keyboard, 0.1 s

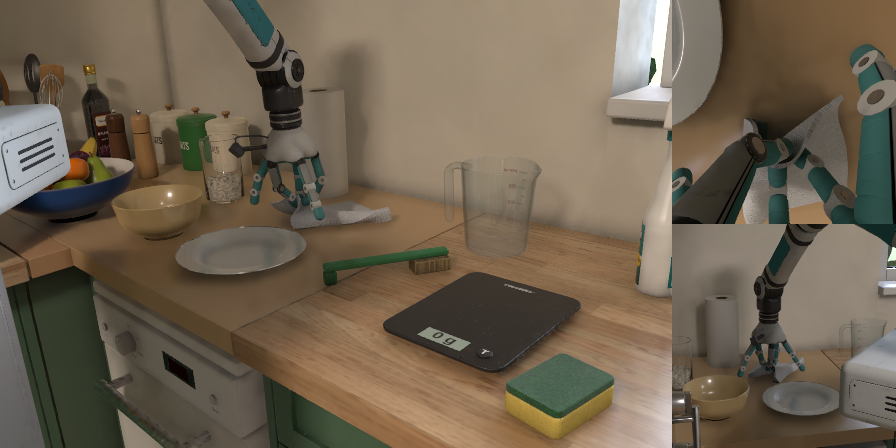R -97 345 1146, 4 100 3, 69 -5 72, 6, tips 0 1 143, 90 -29 145, 3 14 149, -15 10 139, -100 -33 140. Camera 390, -2 32 95, 100 5 0

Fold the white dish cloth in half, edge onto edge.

> d4 r6 s1 z15
